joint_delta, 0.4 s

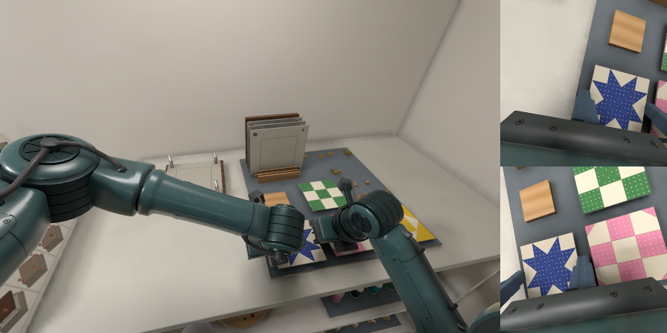R joints 1 23 -3 133 23 -104 22, 393 -251 27, 42 5 -90, -3 -100 -7, 0. L joints 91 -8 -112 96 -118 73 113, 394 -120 24, 42 -6 -90, -1 -100 6, 0. Torso joints 333. Base. Head -12 38. Camera 114 -17 494, 77 -16 -61, -20 -98 0

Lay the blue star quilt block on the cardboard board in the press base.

R521496498506515478505500 L511507516508508498492500 B500500500 E500500
